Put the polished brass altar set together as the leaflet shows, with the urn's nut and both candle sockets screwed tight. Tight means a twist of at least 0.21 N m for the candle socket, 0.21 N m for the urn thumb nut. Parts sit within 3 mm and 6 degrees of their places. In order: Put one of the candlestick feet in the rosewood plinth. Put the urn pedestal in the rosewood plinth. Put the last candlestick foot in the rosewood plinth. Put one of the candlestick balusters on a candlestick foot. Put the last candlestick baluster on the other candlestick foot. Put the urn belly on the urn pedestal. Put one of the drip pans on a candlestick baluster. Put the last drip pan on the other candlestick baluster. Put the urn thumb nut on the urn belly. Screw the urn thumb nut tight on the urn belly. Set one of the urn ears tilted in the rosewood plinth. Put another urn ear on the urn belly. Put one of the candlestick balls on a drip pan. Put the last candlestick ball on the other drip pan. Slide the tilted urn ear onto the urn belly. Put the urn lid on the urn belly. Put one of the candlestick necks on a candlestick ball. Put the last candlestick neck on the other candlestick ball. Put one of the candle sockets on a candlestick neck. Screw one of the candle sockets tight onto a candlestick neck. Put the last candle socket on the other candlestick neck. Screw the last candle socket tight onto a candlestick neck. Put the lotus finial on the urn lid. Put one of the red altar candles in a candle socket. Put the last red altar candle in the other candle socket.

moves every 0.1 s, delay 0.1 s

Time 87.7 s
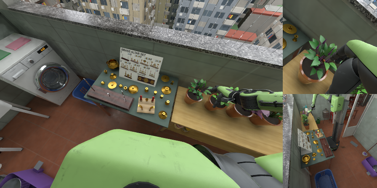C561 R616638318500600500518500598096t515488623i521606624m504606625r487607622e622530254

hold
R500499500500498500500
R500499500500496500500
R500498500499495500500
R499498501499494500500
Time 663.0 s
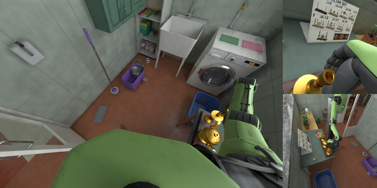C561 R652657302500600503522503403031t513524624i525571626m505569624r490540559e599598270

R500500498501462498500t502497501i499502500r500500505
R499500499499455498500t501500500i499500500m501501500r500501504
R499500501496449501500t501501500
R500500503490446503500t500506500i499494500m500495500
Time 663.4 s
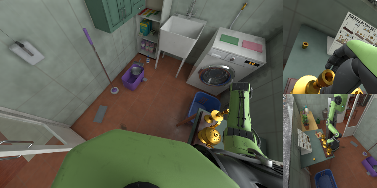C561 R652657301500600502571501430039t515520624i524574626m506573625r490540565e598608255

R500501505485445504500i500494500m500495500r500500501
R500501505483450503500t500505500i500494500m500495500
R498501504485459501500t500505500i500494500m500495500
R498500503490471500500t500502500i500499500m500495500
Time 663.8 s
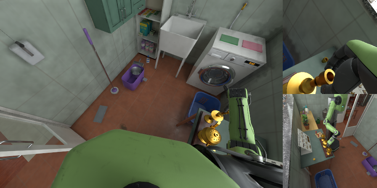C561 R652657302501598480600498497029t515525625i524569626m506568625r490540566e599610242

R498500502495486500500t500501500i500497499m500499500
Rt501515496i499490497m500494497r500500499
R499500501500500500500t503531488i498481494m499486493r500500497
R499500501t505542480i496475491m499479490
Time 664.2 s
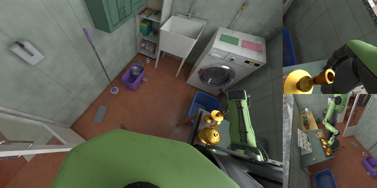C561 R652657302506596474599498516025t515527624i524568626m506566625r490540566e600610240

R499499501501501500500i496476491r500500497
R500499501501502500500t505541480i496475491r500500497
R500499501503507500500m499479490
R500499500505515500500t506541480r500500497
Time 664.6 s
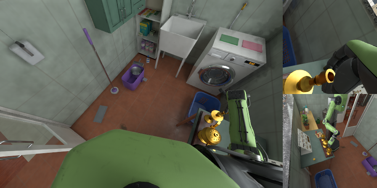C561 R652657302505597475599498514023t514528624i524567626m506566625r490540562e600610240

R501499499508524500500
R500499498511532500500r500501497
R500499498513537498500
R500499498513539497500
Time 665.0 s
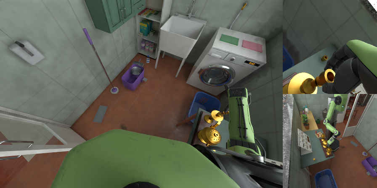C561 R652657302499599488597498477023t513528624i524566626m507566625r490541558e599610243

R499499498511540496500t509541480r500501498
R499500498508541497500
R500500499505541499500
R500500500502541501500t508542479m499481492r499501499
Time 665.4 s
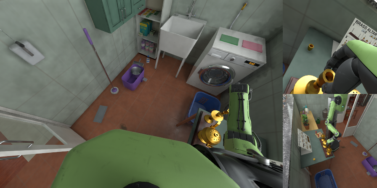C561 R652657302501600503568502427023t514527624i524566626m507565624r490542556e599609251

R500500501500538502500t504526491i498487496m499489496r500501500
R500500501499532502500t500503500i500499500m500499500r500500501
R500500501499523501500t500499500i500501500m500501500r501499501
R500500500500513500500t500498500i500503500m500503500r500499500
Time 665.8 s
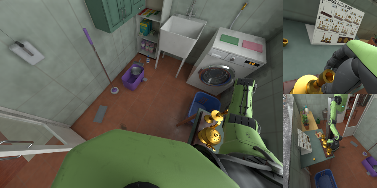C561 R652657301500600502524502403025t514526625i524567626m506565624r490543556e599601267

R500500500500502499500t501497499i500504499m500504500
R500500500500492499500t501493499i500507499m500507500r500499502
R501499499501481500500t501494500i500505500m500507501r500499505
R501500499501468499500t501497500m500503501r500498506
